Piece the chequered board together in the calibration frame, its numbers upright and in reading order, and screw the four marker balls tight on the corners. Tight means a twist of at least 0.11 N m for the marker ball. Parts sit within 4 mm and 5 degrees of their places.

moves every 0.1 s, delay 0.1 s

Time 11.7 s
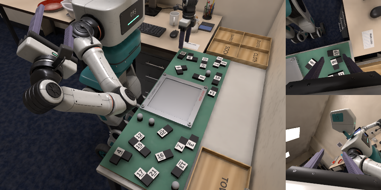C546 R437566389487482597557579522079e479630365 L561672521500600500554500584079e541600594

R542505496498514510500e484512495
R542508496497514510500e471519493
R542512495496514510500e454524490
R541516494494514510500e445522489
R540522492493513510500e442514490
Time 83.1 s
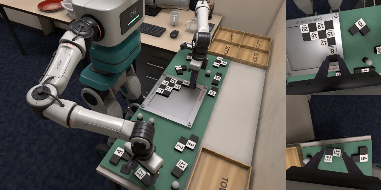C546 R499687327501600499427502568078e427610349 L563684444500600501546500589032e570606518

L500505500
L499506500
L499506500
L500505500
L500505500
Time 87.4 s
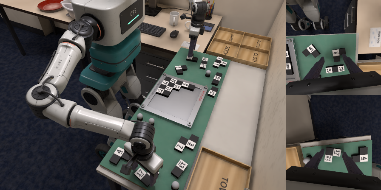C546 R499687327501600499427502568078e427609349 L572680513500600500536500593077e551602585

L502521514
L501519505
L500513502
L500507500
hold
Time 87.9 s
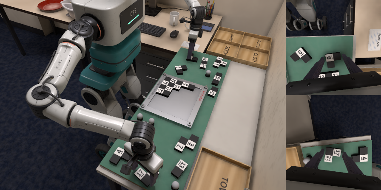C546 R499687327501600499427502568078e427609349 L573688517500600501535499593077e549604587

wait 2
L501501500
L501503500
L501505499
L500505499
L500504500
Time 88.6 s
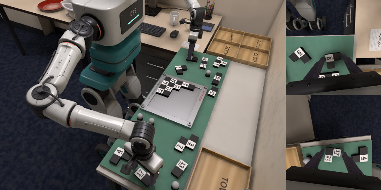C546 R499687327501600499427502568078e427609349 L573689517500600501535499594077e550604586

L500503500
L500502500
hold
hold
L500501500
L500502500
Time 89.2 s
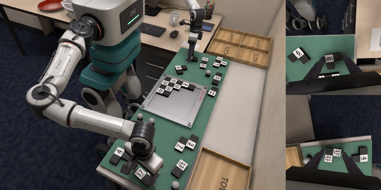C546 R499687327501600499427502568078e427609349 L573691517500600501535499594077e550605586

hold
hold
hold
L500500500500500500484
hold
hold
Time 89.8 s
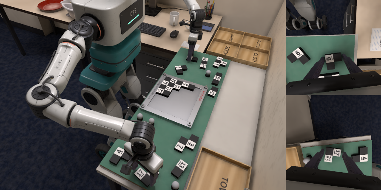C546 R499687327501600499427502568078e427609349 L573691517500600501535499594067e550605586

hold
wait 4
L500496500
L500488500
L498480496500498500500
L496474490500495500500
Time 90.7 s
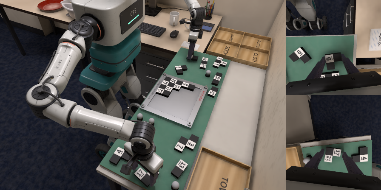C546 R499687327501600499427502568078e427609349 L573686516500600501534499594066e550604586

L493476482500491500500e510492490
L490484473500487500500e517492482
L489491468500484500500
L488494467500483501500
L488496467499483501500
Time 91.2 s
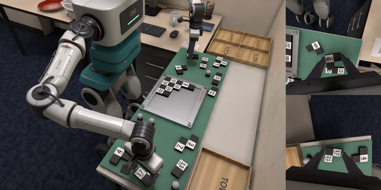C546 R499687327501600499427502568078e427609349 L568678502500600501510499600066e558601576

L488499467499483500500
L488499466499482500500
L487499465500482500500
L487500466500483500500e514498464
L487500466499483500500
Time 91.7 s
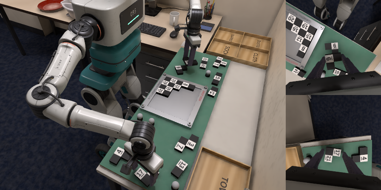C546 R499687327501600499427502568078e427609349 L561677483499600501476499597066e567601557

L487499466499483500500
L488500466499483500500
L488500466499482500500
L488500466500482500500
L488500465500483500500
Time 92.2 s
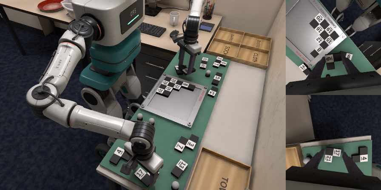C546 R499687327501600499427502568078e427609349 L554677464499600501445499584066e571602537

L488500465499483500500
L488500466499483499500
L488501467499483499500e496499466
L487502466499483500500
L488503466499483500500
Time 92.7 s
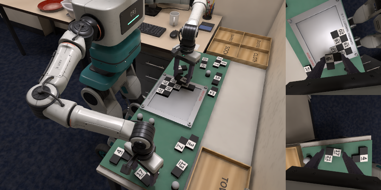C546 R499688327501600499427502568078e427609349 L548678447499600500423499564066e570603520

L490506471500486500500
L493511480500490500500
L496514489499494500500
L498513496
L499508499
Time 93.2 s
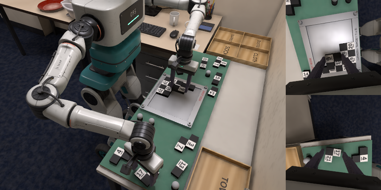C546 R499687327501600499427502568078e427610349 L544684435499600500412499547066e566607506

L500503500
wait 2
L500500500
L500501500
L500503500
L501504500500499500500
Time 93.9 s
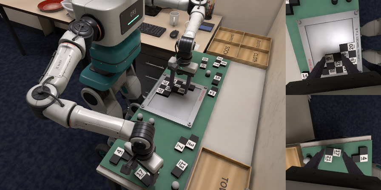C546 R499687327501600499427502568078e427610349 L544685435499600500412499547066e566607506

L500504500
L500504500
L500503500
L500503501
L499502502
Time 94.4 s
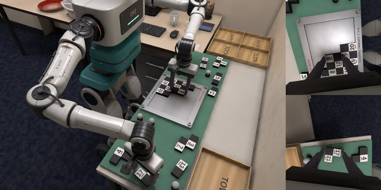C546 R499687327501600499427502568078e427610349 L544687435499600500411499546066e566608506

L499501502
L499501502
hold
hold
hold
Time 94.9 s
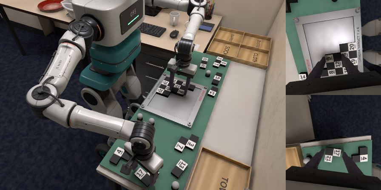C546 R499687327501600499427502568078e427610349 L544688436499600500411499546066e566609507

L500500500
hold
hold
L500500500500500500514
L500500500500500500507
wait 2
L500495500
L500486500
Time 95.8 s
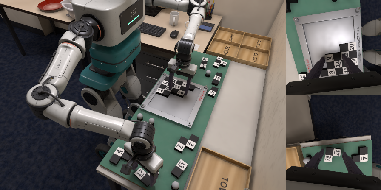C546 R499687327501600499427502568078e427610349 L544687436499600500411499546073e566608507

L506481506500497500500
L517481516500490500500
L518486517500489500500
L509493509
L502498501501499500500
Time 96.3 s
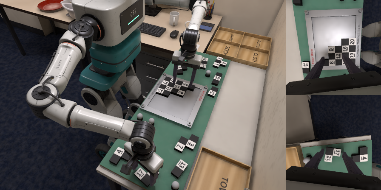C546 R500687327501600499427502568078e427610349 L549679442499600499407499536073e569604514

hold
hold
L512498512500492500538
L524496523500485500500
L529496527500483500500
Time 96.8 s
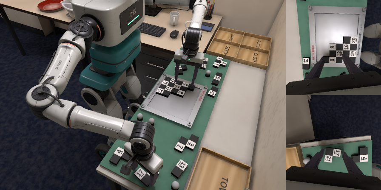C546 R499687327501600499427502568078e427610349 L555678447499600500403499525079e570603520

L528497527500482500500
L528499526500482500500
L528500526500483500500
L528500527501483500500
L528500526501482500500
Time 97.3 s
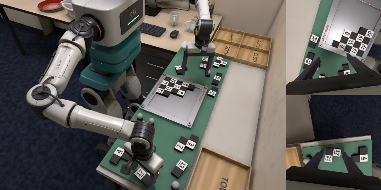C546 R499687327501600499427502568078e427610349 L570677462499600500400499491111e571603536

L528501526500482500500
L528501527500483500500e498497524
L529501527500483500500e497495521
L530500526500483499500e496498519
L529499526501482499500
